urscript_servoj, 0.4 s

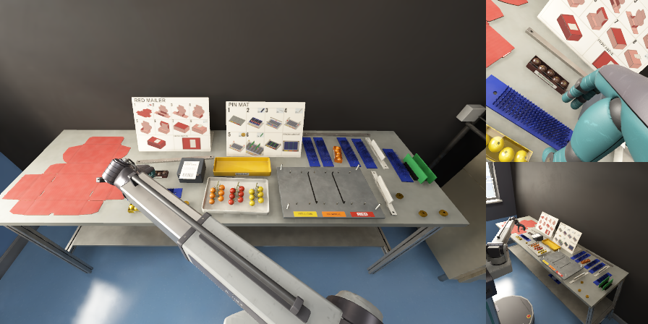R joints -55 89 231 -30 -67 57, 569 602 134, -1 -1 -100, 100 6 -1, 63, tips 15 8 122, 23 87 123, 6 87 123, -9 32 79, -18 32 71. Torso joints 701. Base. Head 1 46. Camera 34 176 832, 70 2 -72, 3 -100 0
servoj([-0.9526, 1.5505, 0.231, -0.5268, -1.1761, 1.0033])
rq_move(81)
set_thumb([0.015, 0.008, 0.122])
set_index([0.023, 0.087, 0.123])
set_middle([0.006, 0.087, 0.123])
set_ring([-0.009, 0.032, 0.079])
set_little([-0.018, 0.032, 0.071])
set_torso([0.701])
set_base([0.000, 0.000, 0.0000])
set_head([0.0252, 0.8002])

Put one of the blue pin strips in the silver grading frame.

servoj([-0.9539, 1.5331, 0.246, -0.5257, -1.1471, 1.0050])
rq_move(87)
set_thumb([0.015, 0.009, 0.122])
set_middle([0.006, 0.085, 0.123])
set_ring([-0.009, 0.032, 0.078])
set_little([-0.017, 0.032, 0.071])
set_head([0.0268, 0.8001])
